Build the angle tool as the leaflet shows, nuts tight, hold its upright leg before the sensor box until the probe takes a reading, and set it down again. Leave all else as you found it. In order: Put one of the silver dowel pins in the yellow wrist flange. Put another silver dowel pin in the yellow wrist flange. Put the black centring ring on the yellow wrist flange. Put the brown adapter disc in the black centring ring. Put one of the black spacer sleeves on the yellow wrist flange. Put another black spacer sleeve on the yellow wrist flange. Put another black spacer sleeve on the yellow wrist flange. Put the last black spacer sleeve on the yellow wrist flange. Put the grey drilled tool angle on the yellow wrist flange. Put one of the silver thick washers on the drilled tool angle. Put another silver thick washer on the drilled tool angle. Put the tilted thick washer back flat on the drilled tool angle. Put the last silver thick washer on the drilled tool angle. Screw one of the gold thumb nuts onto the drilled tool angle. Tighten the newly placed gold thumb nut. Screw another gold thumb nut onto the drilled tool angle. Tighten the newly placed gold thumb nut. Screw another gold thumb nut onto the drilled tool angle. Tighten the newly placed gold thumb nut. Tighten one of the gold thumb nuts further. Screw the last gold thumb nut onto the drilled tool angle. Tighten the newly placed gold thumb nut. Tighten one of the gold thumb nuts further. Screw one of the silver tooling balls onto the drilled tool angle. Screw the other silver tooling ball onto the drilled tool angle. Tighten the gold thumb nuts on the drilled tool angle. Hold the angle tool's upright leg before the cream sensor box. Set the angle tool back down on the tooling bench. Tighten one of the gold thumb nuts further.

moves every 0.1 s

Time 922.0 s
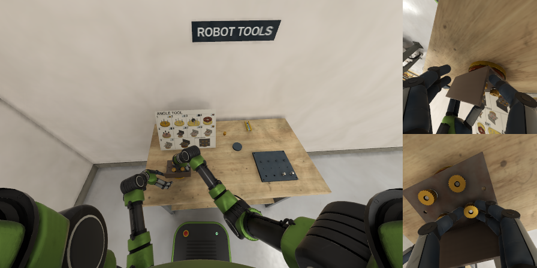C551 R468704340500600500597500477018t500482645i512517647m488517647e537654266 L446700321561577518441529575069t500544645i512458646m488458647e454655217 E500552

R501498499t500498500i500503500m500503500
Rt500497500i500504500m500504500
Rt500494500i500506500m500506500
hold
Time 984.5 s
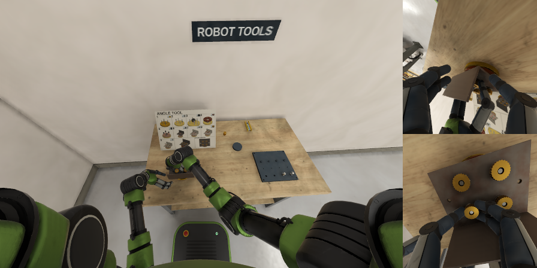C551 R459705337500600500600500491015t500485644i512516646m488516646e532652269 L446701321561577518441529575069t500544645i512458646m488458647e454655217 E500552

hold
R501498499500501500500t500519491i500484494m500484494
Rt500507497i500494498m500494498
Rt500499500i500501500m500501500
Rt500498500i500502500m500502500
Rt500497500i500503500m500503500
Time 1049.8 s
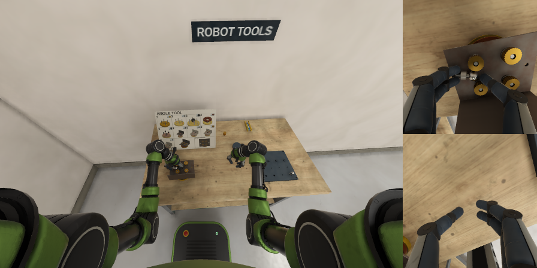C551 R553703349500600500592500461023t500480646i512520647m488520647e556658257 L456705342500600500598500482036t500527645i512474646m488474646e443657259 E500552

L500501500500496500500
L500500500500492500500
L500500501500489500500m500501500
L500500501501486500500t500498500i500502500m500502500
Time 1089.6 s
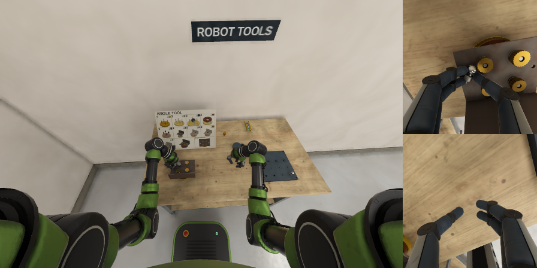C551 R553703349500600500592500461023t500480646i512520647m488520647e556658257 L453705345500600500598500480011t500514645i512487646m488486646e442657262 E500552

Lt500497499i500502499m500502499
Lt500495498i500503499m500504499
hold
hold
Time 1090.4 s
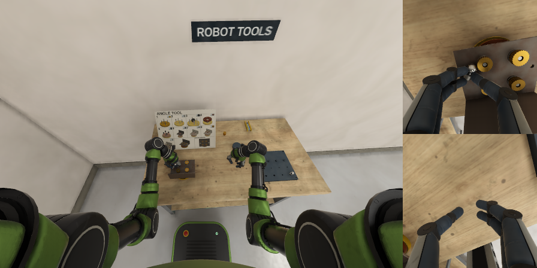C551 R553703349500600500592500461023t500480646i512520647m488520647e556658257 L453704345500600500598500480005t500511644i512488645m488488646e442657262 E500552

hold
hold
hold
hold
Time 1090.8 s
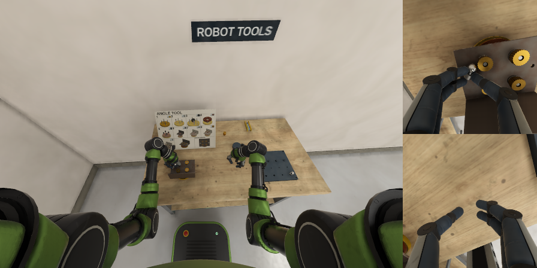C551 R553703349500600500592500461023t500480646i512520647m488520647e556658258 L453704345500600500598500480005t500511644i512489645m488488645e442657262 E500552

hold
Lm500502500
hold
hold
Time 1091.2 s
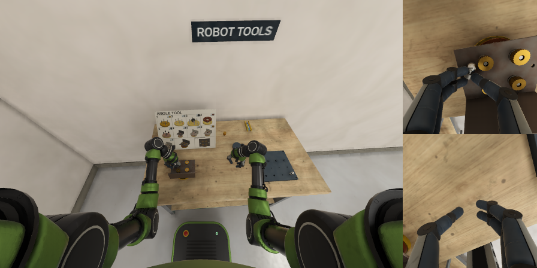C551 R553703349500600500592500461023t500480646i512520647m488520647e556658258 L453704345500600500598500480005t500511644i512489645m488489645e442657262 E500552

L500501500t500499500i500501500m500499500
L500500500t500505501i500496501m500495501
L500498500t500511501i500491501m500490501
L500496500t500512501i500490501m500489501
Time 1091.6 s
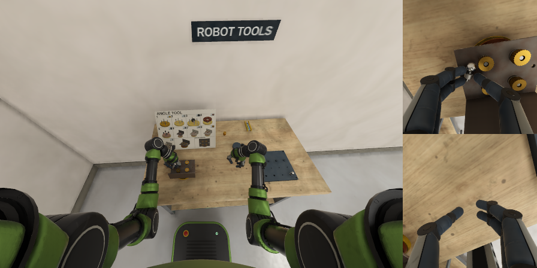C551 R553703349500600500592500461023t500480646i512520647m488520647e556658257 L453704345500600500598500480018t500518645i512483646m488483646e442657262 E500552

Lt500509501i500492501
hold
Li500498500
hold
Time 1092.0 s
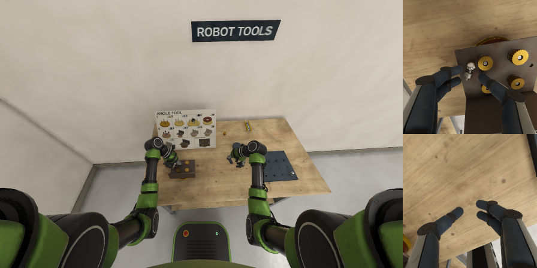C551 R553702349500600500592500461023t500480646i512520647m488520647e556658257 L453703345500600500598500480030t500524646i512477647m488477647e442657262 E500552

hold
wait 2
L500500500500501500500t500497500i500502500m500502500
L501500501500504500500t500494498i500505499m500505499
L501500502500508500500t500497499i500502499m500502499
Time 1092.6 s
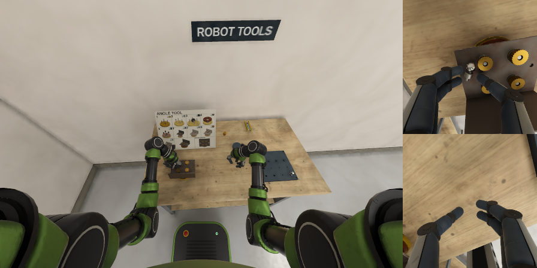C551 R553703349500600500592500461023t500480646i512520647m488520647e556658257 L453703345500600500598500478024t500520645i512480646m488480646e442657263 E500552

L501501503500511499500t500501500i500499500m500500501
L501502504501512499500i500498501m500498501
L501503503500511499500
L501502502
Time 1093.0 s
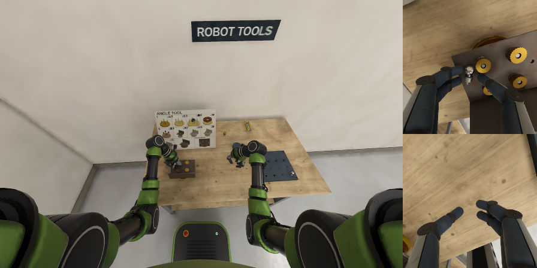C551 R553703349500600500592500461023t500480646i512520647m488520647e556658257 L454704346501600500594499466027t500522645i512478647m488478647e442656265 E500552

L500501501500504500500
L500500500
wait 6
L500501499
L499502500
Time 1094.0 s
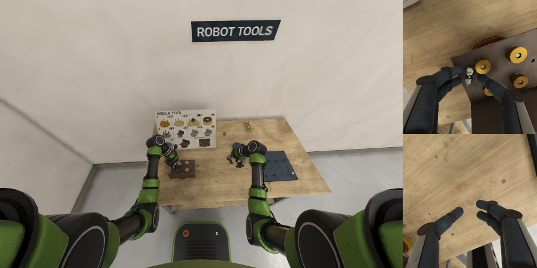C551 R553703349500600500592500461023t500480646i512520647m488520647e556658257 L454704347501600500593500464027t500522645i512478647m488478647e442656266 E500552

hold
hold
hold
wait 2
Lt500496501i500506500m500506500
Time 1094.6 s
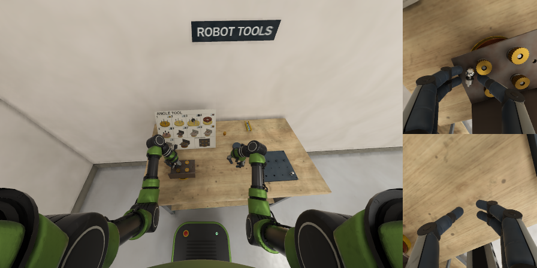C551 R553703349500600500592500461023t500480646i512520647m488520647e556658257 L454705347501600500593500464027t500522645i512478647m488478647e442656267 E500552

hold
Lt500495500i500506500m500506500
Li500502500m500502500
Lt500495499i500503499m500503499
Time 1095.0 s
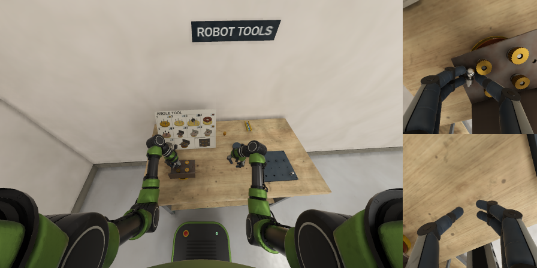C551 R553703349500600500592500461023t500480646i512520647m488520647e556658257 L454705347501600500593500464016t500517646i512484647m488484647e442656267 E500552

Lt500493497i500506498m500505498
Lt500499500i500502500m500502500
Lt500497499i500503499m500503499
Lt500496499i500505499m500504499
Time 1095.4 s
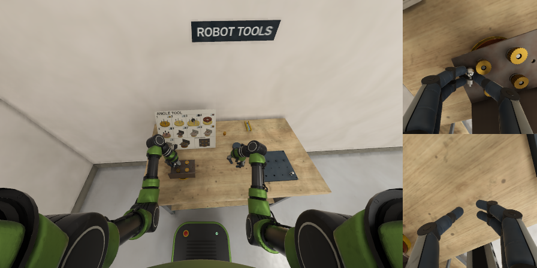C551 R553703349500600500592500461023t500480646i512520647m488520647e556658257 L454705347501600501593500464011t500514645i512486646m488487646e442656267 E500552

Lt500495498
hold
hold
Lt500498500
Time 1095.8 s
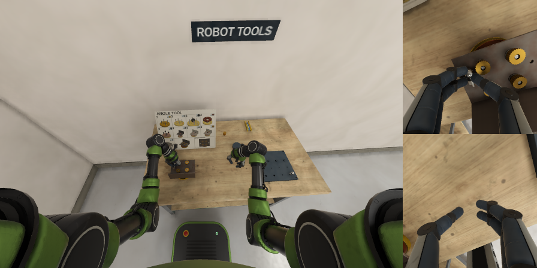C551 R553703349500600500592500461023t500480646i512520647m488520647e556658257 L454704348501600501593500464005t500511643i512488646m488490645e442656267 E500552

hold
hold
Li500503499m500501500
hold
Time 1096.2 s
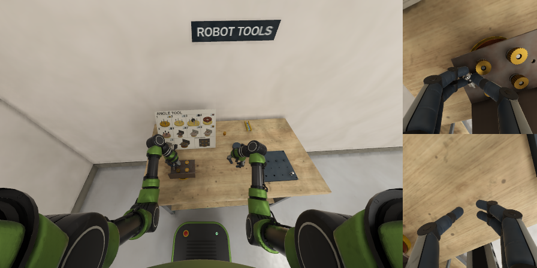C551 R553703349500600500592500461023t500480646i512520647m488520647e556658257 L454705347501600500593499464003t500510643i512490645m488490645e442656267 E500552

hold
hold
Lt500501501i500499500m500499500
L500500500t500505502i500495501m500495501
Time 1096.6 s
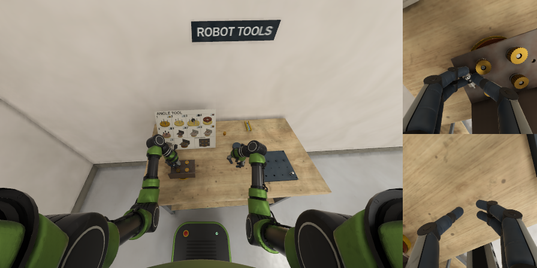C551 R553703349500600500592500461023t500480646i512520647m488520647e556658257 L454705347501600500593499464005t500511644i512490645m488489646e442656267 E500552

Lt500508502i500493501m500493501
hold
Li500496501
hold
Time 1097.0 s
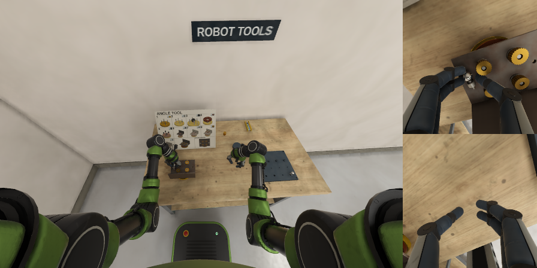C551 R553703349500600500592500461023t500480646i512520647m488520647e556658257 L454705347501600500593499464018t500518645i512483646m488483647e442656267 E500552

Lm500499500
hold
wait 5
L499500498
hold
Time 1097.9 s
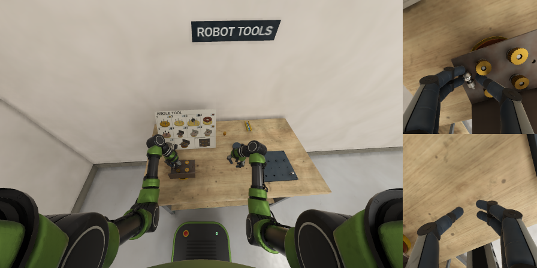C551 R553703349500600500592500461023t500480646i512520647m488520647e556658257 L454705347501600500593500464019t500519645i512483647m488482647e442656267 E500552

hold
hold
L500500499
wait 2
Lt500496500i500505500m500505500
hold
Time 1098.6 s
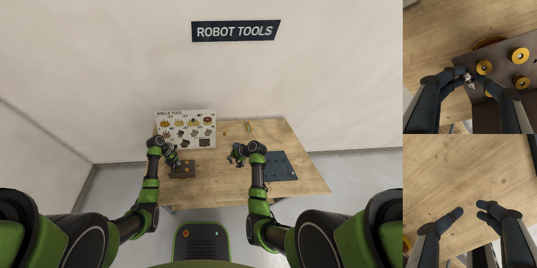C551 R553703349500600500592500461023t500480646i512520647m488520647e556658257 L454705347501600500593500464015t500517645i512485647m488484647e442656267 E500552

Lt500496500i500505500m500505500
Lt500496500i500504500m500505500
Lt500498499i500502499m500502499
Lt500494498i500505498m500504498
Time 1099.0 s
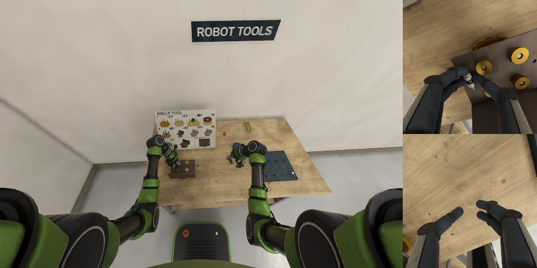C551 R553703349500600500592500461023t500480646i512520647m488520647e556658257 L454705347501600500593500464008t500514645i512489646m488488646e442656267 E500552

Lt500499500i500502500m500501500
Lt500497499i500503499m500503499
Lt500496499i500503499m500504499
hold
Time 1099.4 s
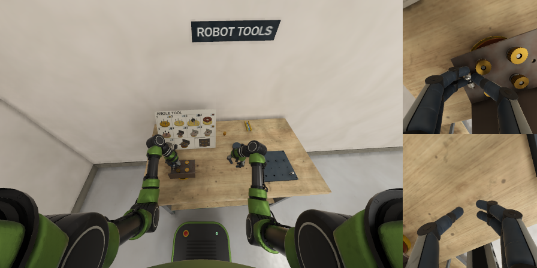C551 R553703349500600500592500461023t500480646i512520647m488520647e556658257 L454705347501600500593499464004t500512644i512491646m488490646e442656267 E500552

Lt500497499
hold
hold
L499500499
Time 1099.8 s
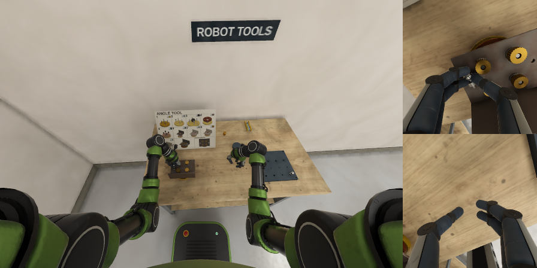C551 R553703349500600500592500461023t500480646i512520647m488520647e556658257 L454705347501600500593499464001t500510643i512492646m488492645e442656267 E500552

L499498499
L499496499
L499495499
hold
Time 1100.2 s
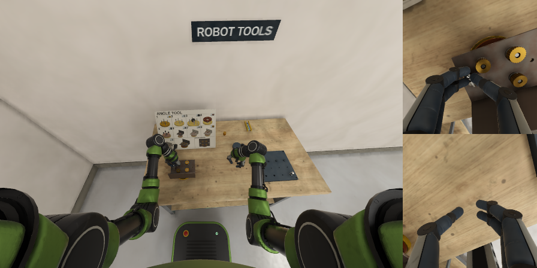C551 R553703349500600500592500461023t500480646i512520647m488520647e556658257 L454704347501600500593499464000t500509643i512492645m488492645e442656267 E500552

hold
Lt500499500
Lt500502502i500497501m500497501
Lt500502501i500499501m500499501
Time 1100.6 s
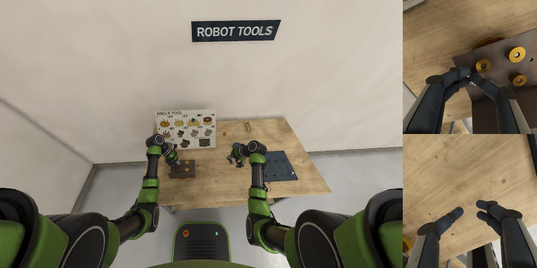C551 R553703349500600500592500461023t500480646i512520647m488520647e556658257 L454703347501600500593500464001t500510644i512492645m488492645e442656267 E500552

Lt500499500i500502500m500501500
Lt500502501i500498501m500498501
Lt500501501i500498501m500498501
hold
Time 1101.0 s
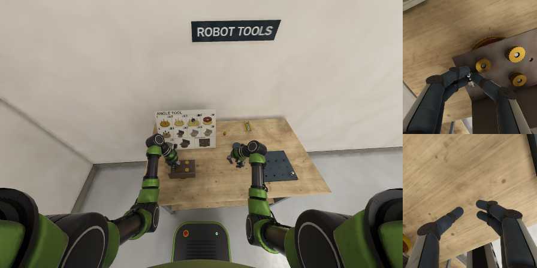C551 R553703349500600500592500461023t500480646i512520647m488520647e556658257 L454703347501600500593500464003t500511645i512491646m488490646e442656267 E500552

hold
hold
hold
Lm500501500
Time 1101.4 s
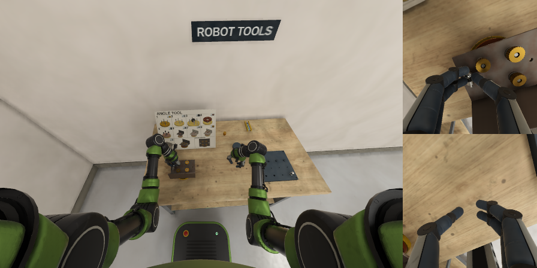C551 R553703349500600500592500461023t500480646i512520647m488520647e556658257 L454703347501600500593500464004t500511645i512490647m488489647e442656267 E500552

hold
hold
hold
L499500499t500504500i500496500m500496500
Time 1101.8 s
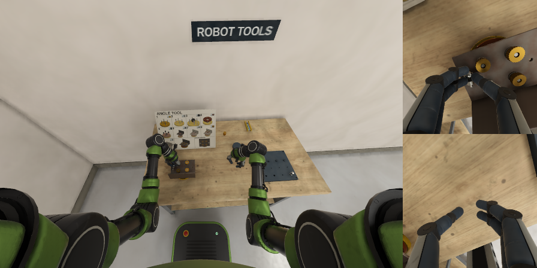C551 R553703349500600500592500461023t500480646i512520647m488520647e556658257 L454703347501600500593500464004t500511645i512490647m488490647e442656267 E500552

L499501499t500505500i500494500m500495500
Lt500505500i500495500
hold
hold
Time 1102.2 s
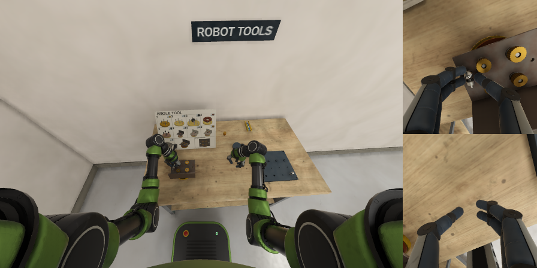C551 R553703349500600500592500461023t500480646i512520647m488520647e556658257 L453704347501600500593500464015t500517645i512485647m488485647e442656267 E500552

hold
L499500499
L499501499
L500503499
L500503500
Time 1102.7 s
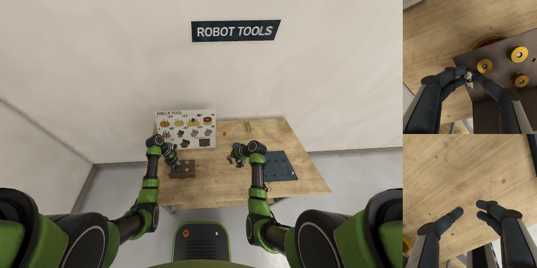C551 R553703349500600500592500461023t500480646i512520647m488520647e556658257 L453704347501600500593499464015t500517645i512485647m488485647e442656267 E500552

L500502500500499500500
L500501500500497500500
L500500499500493500500
L499500499500490500500
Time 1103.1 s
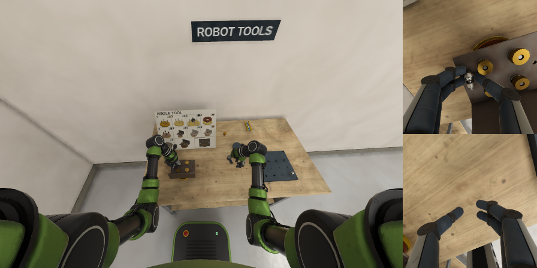C551 R553703349500600500592500461023t500480646i512520647m488520647e556658257 L453705347501600500595499468015t500517645i512485647m488485647e442656266 E500552

L499500499501486500500
L498499499501484500500
L498499499501483500500
L498499500500482500500
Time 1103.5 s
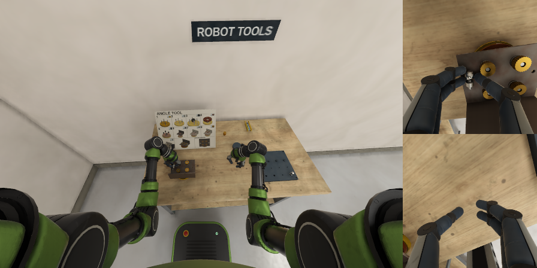C551 R553703349500600500592500461023t500480646i512520647m488520647e556658257 L453705347500600501599500484015t500517645i512485647m488485647e442656264 E500552

L499500501500482500500
L499499501500482500500
L499499501500482500500
L498499501500481500500
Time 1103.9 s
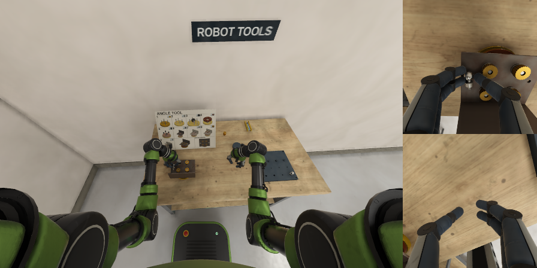C551 R553703349500600500592500461023t500480646i512520647m488520647e556658258 L452705347501600500600499504014t500516645i512485647m488485647e442657261 E500552

L498500501500481500500
L498501501501481500500
L498501501501482500500
L499502501500482501500t500502501
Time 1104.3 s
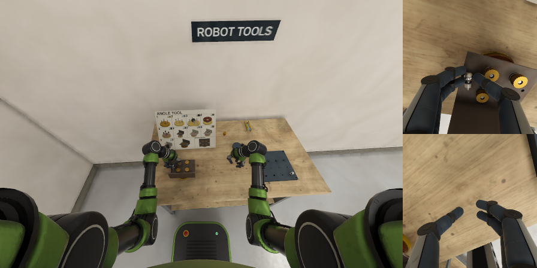C551 R553703349500600500592500461023t500480646i512520647m488520647e556658258 L452704347501600501597499524013t500515644i512485647m488484647e442658258 E500552

L499501501500481501500
L499501501500481501500
L498501501500481500500
L499502500500482500500
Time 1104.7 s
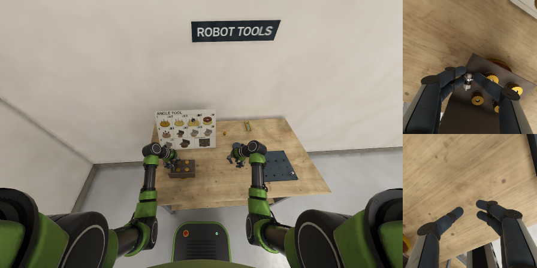C551 R553703349500600500592500461023t500480646i512520647m488520647e556658257 L451704348500600501590499543014t500515645i512485647m488484647e443658254 E500552

L499501499500482500500
L499501499500482501500
L499500499500482501500
L499500499500482501500
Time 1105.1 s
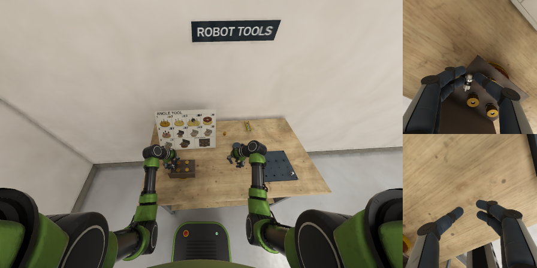C551 R553703349500600500592500461023t500480646i512520647m488520647e556658257 L451705348500600501580500560015t500516645i512485647m488484647e443658251 E500552

L499500499500483500500
L499500499500485500500
L498500499500488500500
L498499499501492500500
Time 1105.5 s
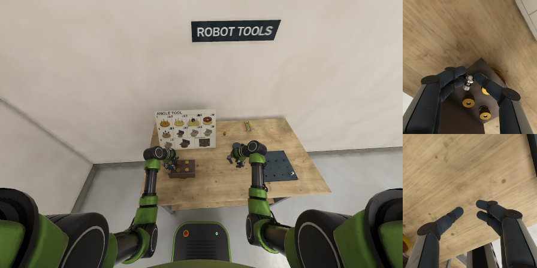C551 R553703349500600500592500461023t500480646i512520647m488520647e556658257 L450705348500600500569500572015t500517645i512485647m488484647e443658249 E500552

hold
hold
L500499499500499500500
hold
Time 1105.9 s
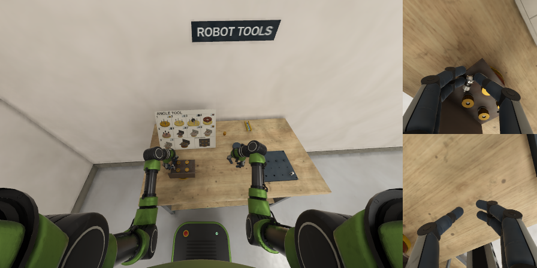C551 R553703349500600500592500461023t500480646i512520647m488520647e556658257 L450705348500600501568500574015t500517645i512485647m488484647e443659248 E500552

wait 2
L499500499
L499500499499501500500
L499500498499503500500
L500500498499504500500
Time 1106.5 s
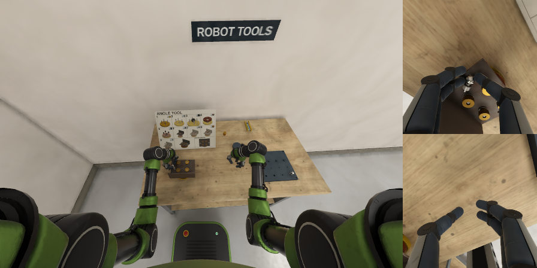C551 R553703349500600500592500461023t500480646i512520647m488520647e556658257 L450705348500600500568500573015t500517645i512485647m488484647e443658249 E500552

L500500497500506500500
L500500497500508500500
L500500497500511500500
L500499497500512500500
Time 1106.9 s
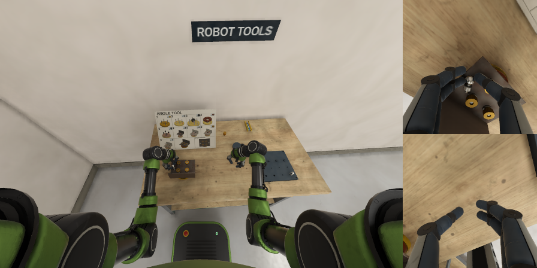C551 R553703349500600500592500461023t500480646i512520647m488520647e556658257 L450705347500600500575500566015t500517645i512485647m488484647e443658249 E500552

L500499498500513500500
L500499498500514500500
L501500498500515500500
L502500497500516500500
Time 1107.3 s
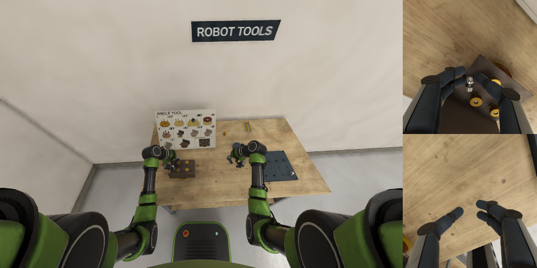C551 R553703349500600500592500461023t500480646i512520647m488520647e556658257 L450705346499600500584501554015t500517645i512485647m488484647e443658251 E500552

L502499497500517500500
L502498498500517500500
L502499498500517500500
L502499497500515500500
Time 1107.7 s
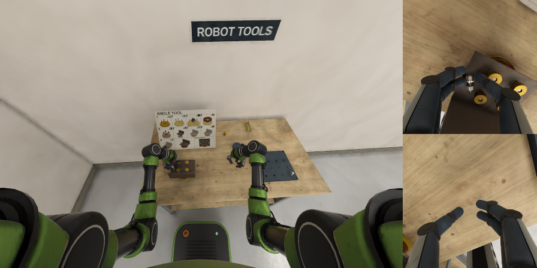C551 R553703349500600500592500461023t500480646i512520647m488520647e556658257 L451705346499600500593501538015t500517645i512485647m488484647e443658253 E500552

L502500497500512500500
L501500498500509500500
hold
hold
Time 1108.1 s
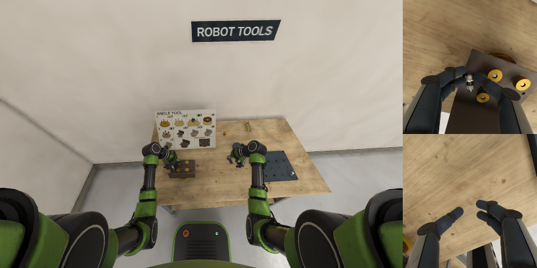C551 R553703349500600500592500461023t500480646i512520647m488520647e556658257 L451705346499600500596501529015t500517645i512485647m488484647e443658255 E500552

hold
hold
hold
hold
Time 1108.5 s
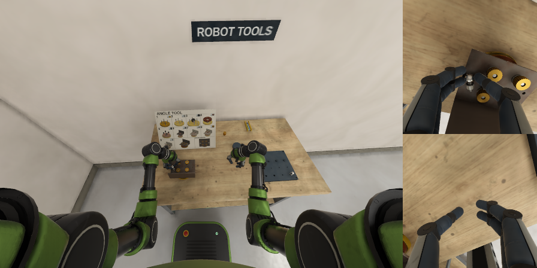C551 R553703349500600500592500461023t500480646i512520647m488520647e556658257 L451705346499600500596501528015t500517645i512485647m488484647e442658255 E500552

hold
hold
hold
hold
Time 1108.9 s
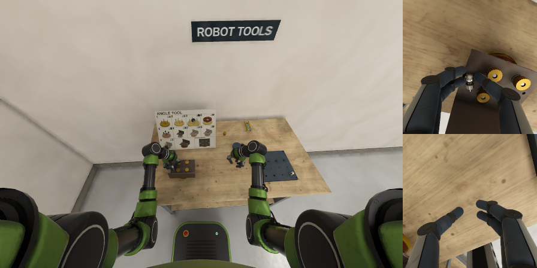C551 R553703349500600500592500461023t500480646i512520647m488520647e556658257 L451705346499600500596501528015t500517645i512485647m488484647e443658255 E500552

hold
hold
hold
hold
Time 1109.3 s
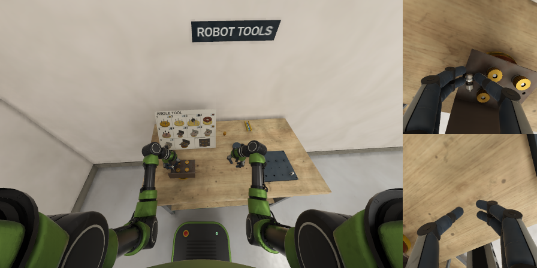C551 R553703349500600500592500461023t500480646i512520647m488520647e556658257 L451705346499600500596501528015t500517645i512485647m488484647e443658255 E500552

L501500499500501500500
L501500498500502500500
L502501497500505500500
L502501496500508499500
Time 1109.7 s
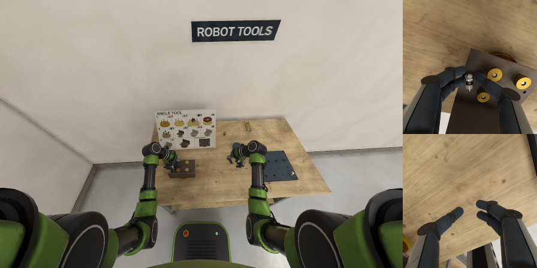C551 R553703349500600500592500461023t500480646i512520647m488520647e556658257 L451705345499600500597500526015t500517645i512485647m488484647e443658255 E500552

L502501495500510499500
L502500496500510499500
L501500496500508500500
L501500496500506500500
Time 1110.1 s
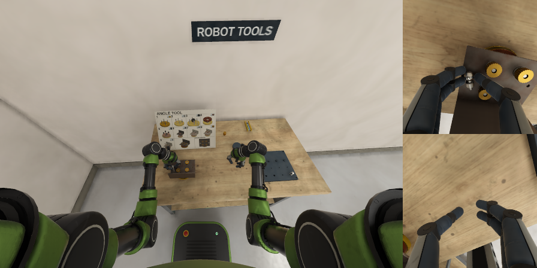C551 R553703349500600500592500461023t500480646i512520647m488520647e556658257 L452705344500600500599500516015t500517645i512484647m488484647e442658255 E500552

L501500497
hold
hold
hold
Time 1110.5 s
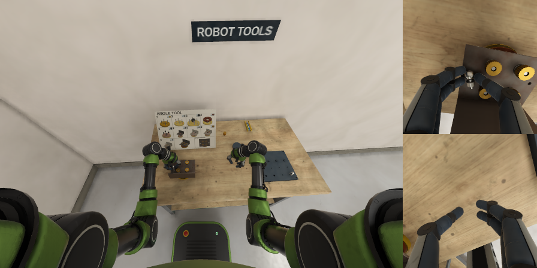C551 R553703349500600500592500461023t500480646i512520647m488520647e556658257 L452705344500600500599500513015t500517645i512484647m488484647e442658256 E500552

hold
hold
hold
hold
Lt500498500i500502500m500502500
